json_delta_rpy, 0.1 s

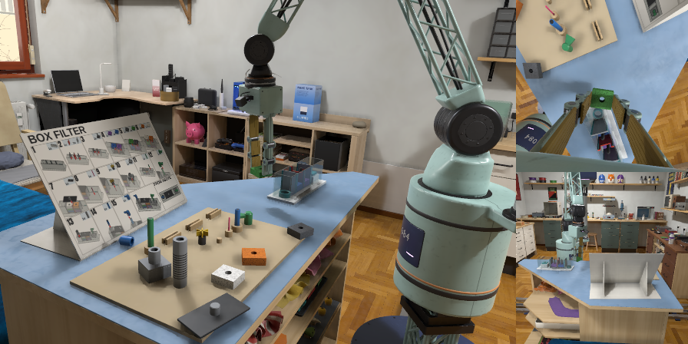R 573 -162 132, -8 -3 -100, 43 -90 -1, 52. Base. Camera 751 1014 465, -14 -95 -29, -99 13 6

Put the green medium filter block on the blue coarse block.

{"arm": {"position": {"x": -18.3, "y": -12.4, "z": 3.2}, "rotation": {"roll": 0.3, "pitch": -0.8, "yaw": 4.0}, "grip": 0.23}}
